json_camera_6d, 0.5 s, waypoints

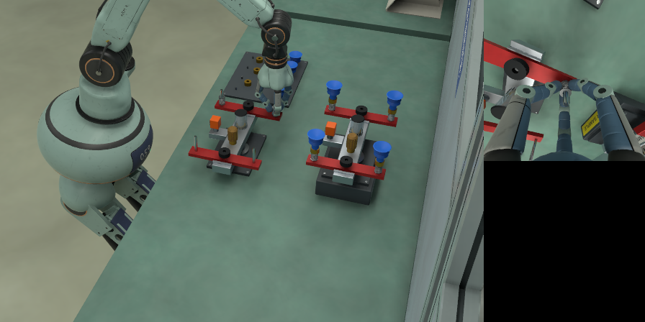R 90 -143 1869, 1 75 66, 92 25 -30, 12, tips 0 -13 146, 14 8 146, -11 7 146. Base. Camera 1230, -1 -75 -66
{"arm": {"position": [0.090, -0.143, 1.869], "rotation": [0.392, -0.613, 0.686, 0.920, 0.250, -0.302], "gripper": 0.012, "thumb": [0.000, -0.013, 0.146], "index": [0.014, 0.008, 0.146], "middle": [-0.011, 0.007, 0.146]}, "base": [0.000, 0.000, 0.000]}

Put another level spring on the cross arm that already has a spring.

{"arm": {"position": [0.090, -0.151, 1.861], "rotation": [0.392, -0.613, 0.686, 0.920, 0.251, -0.302], "gripper": 0.019, "thumb": [0.000, -0.018, 0.146], "index": [0.017, 0.010, 0.146], "middle": [-0.015, 0.009, 0.146]}, "base": [0.000, 0.000, 0.000]}
